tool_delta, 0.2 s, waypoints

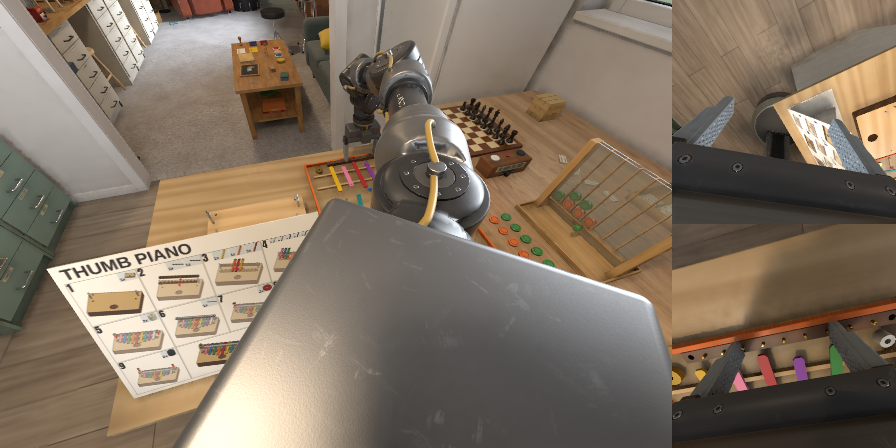R 89 581 777, 0 100 0, 96 0 28, 99. L -568 221 59, 0 100 0, 41 0 91, 110. Head -66 52. Camera 1391, 0 79 62, 100 0 0

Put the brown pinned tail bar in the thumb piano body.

R500501494501500500490 L500501500 E501500
